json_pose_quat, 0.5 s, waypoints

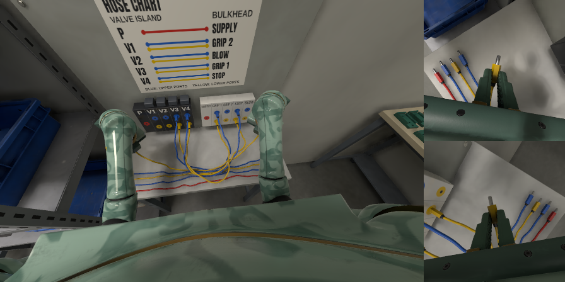R 423 -255 161, 27 -26 -93, -71 -71 0, 11. L 417 277 131, 20 28 -94, 73 -68 -5, 11. Base. Camera 100 -8 635, 53 -6 -84, -12 -99 0
{"right": {"position": [0.423, -0.255, 0.161], "rotation": [0.071, 0.907, -0.376, 0.177], "gripper": 0.011}, "left": {"position": [0.417, 0.277, 0.131], "rotation": [0.089, -0.905, -0.389, -0.147], "gripper": 0.011}, "base": [0.000, 0.000, 0.000]}

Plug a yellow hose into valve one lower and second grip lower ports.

{"right": {"position": [0.462, -0.159, 0.188], "rotation": [0.023, 0.973, -0.132, 0.189], "gripper": 0.000}, "left": {"position": [0.457, 0.216, 0.164], "rotation": [0.033, -0.973, -0.152, -0.171], "gripper": 0.000}}
